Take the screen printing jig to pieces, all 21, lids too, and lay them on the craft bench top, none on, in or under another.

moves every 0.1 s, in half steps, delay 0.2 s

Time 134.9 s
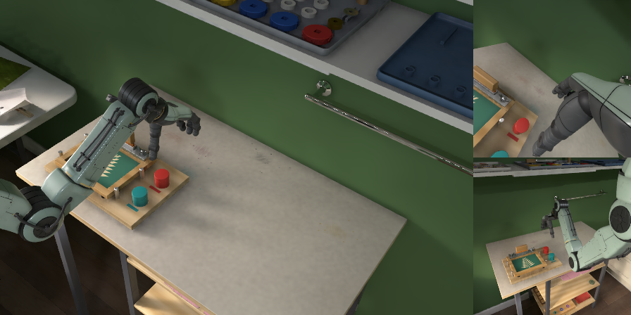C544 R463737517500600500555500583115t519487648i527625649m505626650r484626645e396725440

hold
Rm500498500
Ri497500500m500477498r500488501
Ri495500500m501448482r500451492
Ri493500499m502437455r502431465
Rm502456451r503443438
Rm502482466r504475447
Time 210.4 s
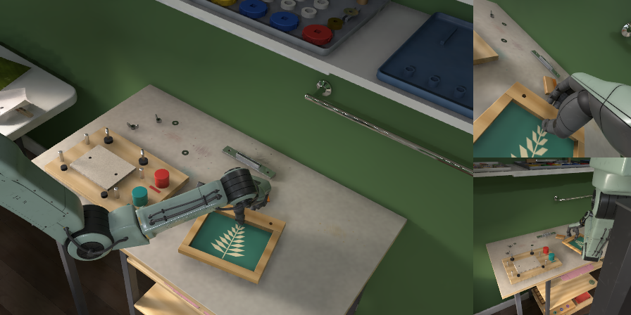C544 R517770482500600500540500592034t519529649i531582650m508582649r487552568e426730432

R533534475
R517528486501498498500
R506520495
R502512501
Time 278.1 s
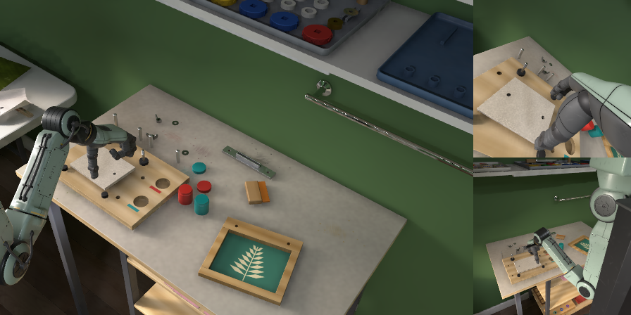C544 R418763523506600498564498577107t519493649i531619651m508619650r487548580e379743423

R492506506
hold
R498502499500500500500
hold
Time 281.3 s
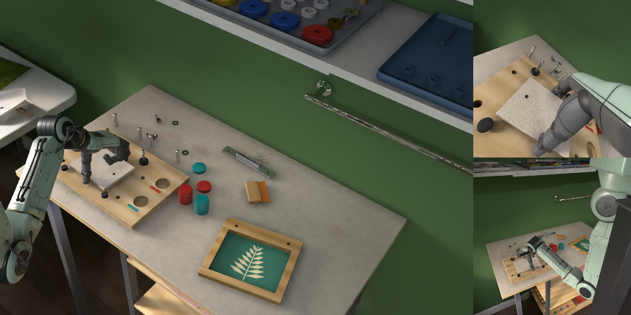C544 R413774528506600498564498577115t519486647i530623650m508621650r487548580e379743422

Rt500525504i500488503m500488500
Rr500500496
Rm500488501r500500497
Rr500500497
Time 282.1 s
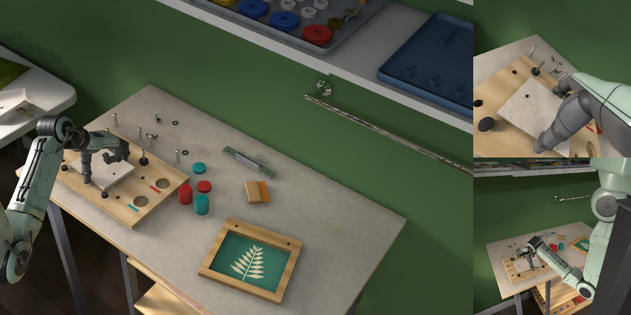C544 R413774528506600497564498577112t519491648i531622650m508621650r487549573e379743422

Ri499488503r500501497
hold
hold
R501498498t501523504r500501499
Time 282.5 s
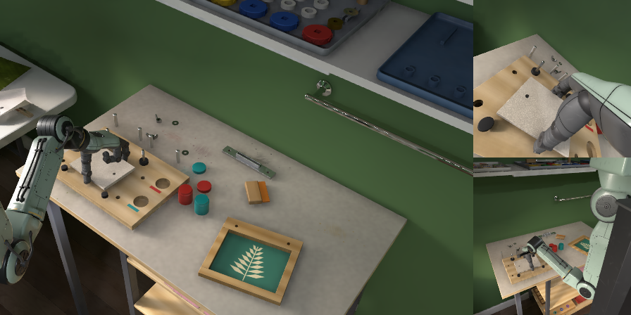C544 R413774528506600497564498577112t519491648i531622650m508621650r487550569e379743422

R501494498
R500492500
R500490500
R500486500
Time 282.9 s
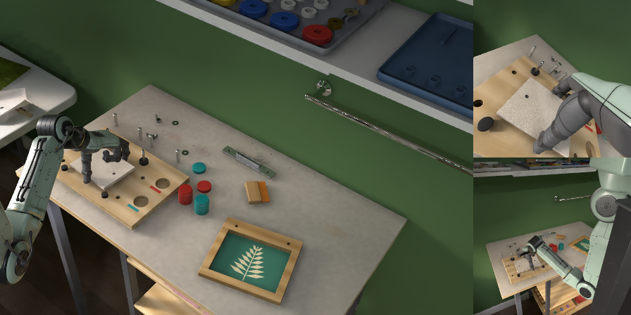C544 R413774528506600497564498577112t520490648i530622650m508621650r487551568e379743422

R501482498
R501478498501500503500
R503474499505500506500
R503470499505500506500
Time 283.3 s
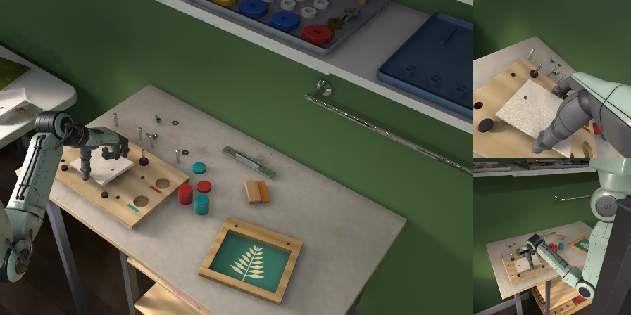C544 R413771528506600498564498577111t521490649i531621650m509621650r487551568e379743423

R501472498505500506500
R500482500
hold
hold
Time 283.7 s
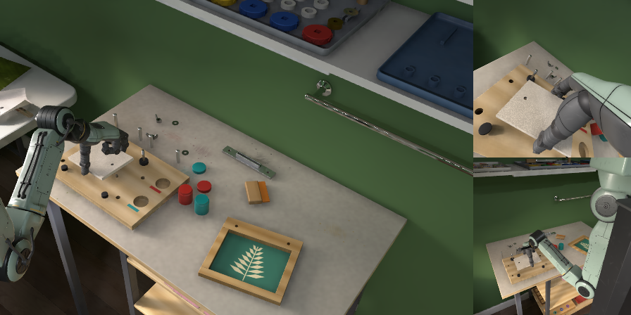C544 R413765527502600501564498577111t520491649i530621651m508621650r487551568e379743424

Rt499523503i500490502
R503498499
R516498484
R533500469501500503500
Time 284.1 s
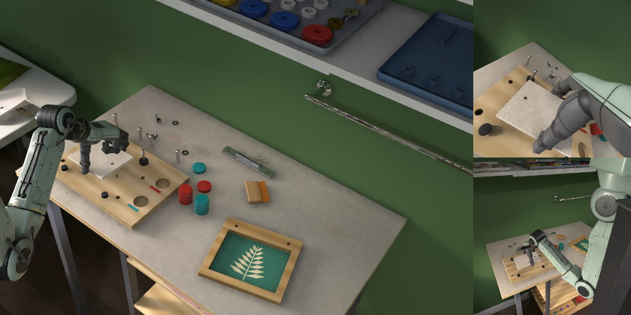C544 R413765527502600501564498577111t520491649i530621650m508621650r487551568e379743424

R547500450503498503500
R558498437
R562498436502498501500
R562500438501498503500
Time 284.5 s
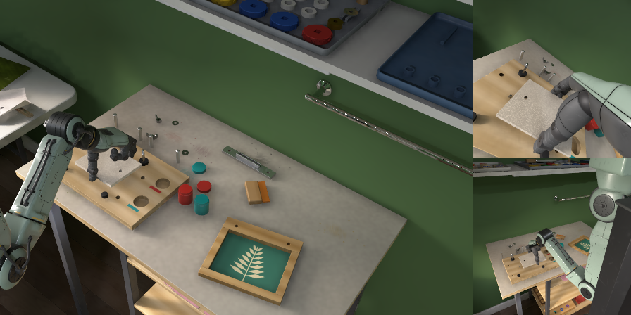C544 R421765519500600502563498577111t519491648i531621650m509621650r487551568e378743419

R562500442501498503500
R564500443502500501500
R563502440502500501500
R561502440502498501500
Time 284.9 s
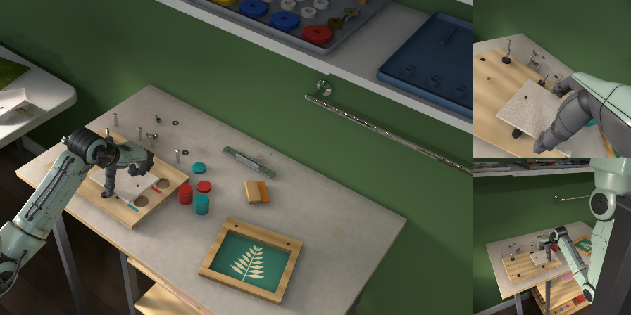C544 R435764506498600504562498579111t519491648i531621650m509621650r487551568e374743414

R559506441501498503500
R558510443501500503500
R562512444502500501500
R562514444502498501500
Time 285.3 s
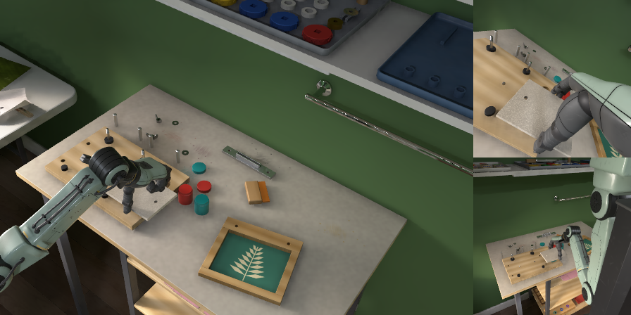C544 R449766492496600507561497579111t519491648i531621650m509621650r487551568e372743415

R560518443
R557522445499500502500
R552530447499500502500t501522503
R546536454499500502500
